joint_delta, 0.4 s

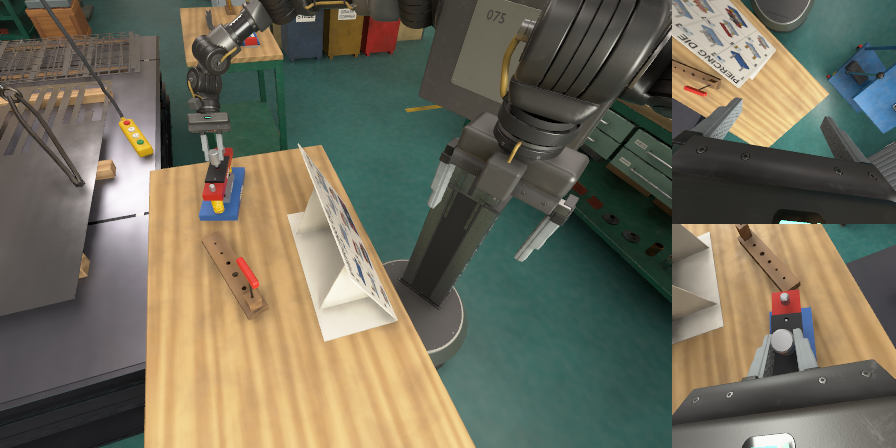R joints 59 75 -93 65 -31 42 -140, 476 -591 1006, 40 54 -74, 80 -60 0, 27. L joints 122 17 -102 97 -84 31 168, 510 131 1336, -1 0 -100, 0 100 0, 110. Torso joints 937. Base. Camera 844 169 1635, -52 -40 -76, -67 74 6

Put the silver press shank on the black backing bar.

R493499501500508499502473 L500501500501500500500500 B500500500
